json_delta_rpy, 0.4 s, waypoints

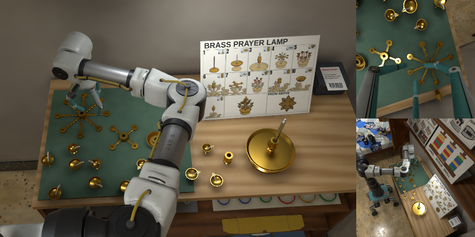R 605 -42 96, -1 0 -100, 79 61 -1, 56, tips 0 -34 199, 30 17 199, -30 17 199. Base. Camera -177 -257 1183, 55 -6 -83, -7 -100 3

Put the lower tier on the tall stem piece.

{"arm": {"position": {"x": 22.0, "y": 55.6, "z": -36.4}, "rotation": {"roll": 0.2, "pitch": -0.5, "yaw": 0.0}, "index": {"index_x": 0.1, "index_y": 0.0, "index_z": -0.1}, "middle": {"middle_x": 0.0, "middle_y": 0.1, "middle_z": -0.1}}, "base": {"forward": 0.0, "left": -0.2, "turn_left": 0.0}}
